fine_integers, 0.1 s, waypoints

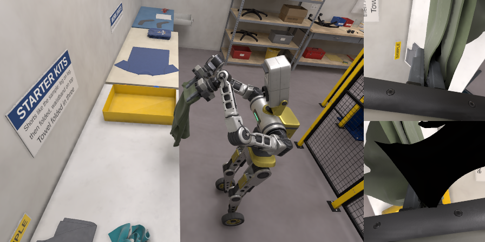R 544 -67 1374, 69 27 -67, 70 -2 71, 6. L 548 56 1377, 72 3 -70, -70 2 -72, 4. Base. Camera 687 883 2010, -10 -72 -68, -99 4 11
54375,-6689,137403,17410,19068,10258,624,54769,5625,137699,-17296,17479,-6974,367,0,0,0

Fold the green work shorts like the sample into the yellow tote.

54390,-6606,137561,17372,19057,10284,421,54825,5781,137643,-17198,17488,-6967,483,-29,0,0
